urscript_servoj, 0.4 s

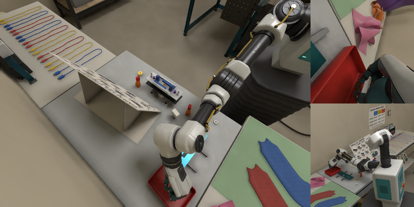R joints 66 17 47 45 -75 -97, 742 -320 52, 52 -14 -84, 27 96 0, 7, tips 15 31 124, 16 61 125, 6 44 65, -10 41 58, -21 40 53. Torso joints 249. Base. Camera 754 -385 630, -46 -20 -87, -43 90 2
servoj([1.1595, 0.2914, 0.8193, 0.7868, -1.3139, -1.6875])
rq_move(237)
set_thumb([0.015, 0.031, 0.124])
set_index([0.016, 0.061, 0.125])
set_middle([0.006, 0.044, 0.065])
set_ring([-0.010, 0.041, 0.058])
set_little([-0.021, 0.040, 0.053])
set_torso([0.249])
set_base([0.000, 0.000, 0.0000])

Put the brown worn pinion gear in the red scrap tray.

servoj([1.1132, 0.2953, 0.8103, 0.8024, -1.2615, -1.7066])
rq_move(255)
set_thumb([0.016, 0.037, 0.122])
set_index([0.017, 0.055, 0.123])
set_little([-0.021, 0.040, 0.052])
set_base([0.000, 0.000, 0.0005])
